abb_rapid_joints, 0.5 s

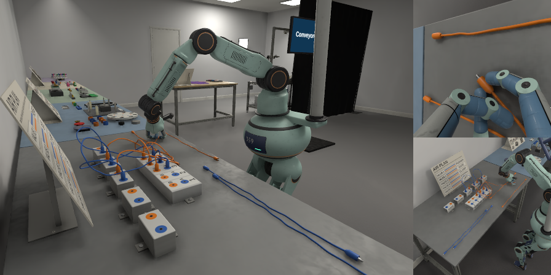R joints 18 53 85 -47 57 -42, 437 -319 16, -34 -56 -75, 39 64 -66, 24, tips 0 29 103, 14 6 146, -15 6 146. Torso joints 286. Base. Camera 904 837 390, -53 -80 -30, -83 55 1
MoveAbsJ [17.7,53.4,84.6,-46.9,57.1,-42.3], vmax, fine, tool0;
g_MoveTo 23.7;
Set_thumb [0.0,28.5,102.7];
Set_index [14.1,5.8,145.6];
Set_middle [-14.8,5.5,145.8];
Set_torso [286.1];
Set_base [0.0,0.0,0.0];

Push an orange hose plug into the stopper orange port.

MoveAbsJ [17.8,53.7,84.6,-46.9,56.9,-42.2], vmax, fine, tool0;
g_MoveTo 3.5;
Set_thumb [0.0,28.5,102.0];
Set_index [-6.0,0.6,134.9];
Set_middle [5.2,0.1,135.4];
